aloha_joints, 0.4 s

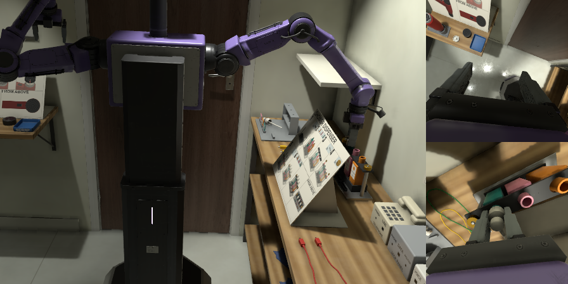R joints 13 124 81 79 6 -52 -153, 31 -758 153, 0 0 -100, -98 21 0, 31. L joints 106 124 126 138 -21 -138 -102, 257 449 453, 41 14 -90, 19 -98 -7, 94. Torso joints 828. Base. Camera -1521 -147 828, 91 -4 -41, -2 -100 5
[1.856, 2.156, 2.194, 2.412, -0.360, -2.403, -1.778, 1.00, 0.223, 2.170, 1.413, 1.379, 0.106, -0.916, -2.676, 0.32, 0.828, 0.000, 0.000, 0.000]

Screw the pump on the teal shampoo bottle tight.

[1.856, 2.157, 2.195, 2.415, -0.360, -2.402, -1.778, 1.00, 0.006, 2.148, 1.462, 1.379, 0.350, -0.905, -1.919, 0.22, 0.829, 0.000, 0.000, 0.000]
